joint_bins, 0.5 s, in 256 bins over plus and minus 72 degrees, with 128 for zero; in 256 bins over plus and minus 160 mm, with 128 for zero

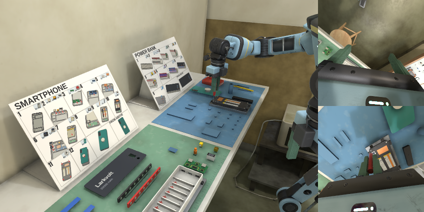R joints 72 55 -52 109 -109 101 82, 459 -320 916, 0 0 -100, -61 -79 0, 11. L joints 124 93 -90 138 -80 100 -119, 290 389 1041, 0 0 -100, -25 97 0, 110. Torso joints 454. Base. Camera 529 855 1418, 16 -87 -46, -98 -17 0

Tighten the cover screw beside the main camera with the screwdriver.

133 131 121 129 131 124 32 9 128 128 128 128 128 128 128 255 128 128 128 128
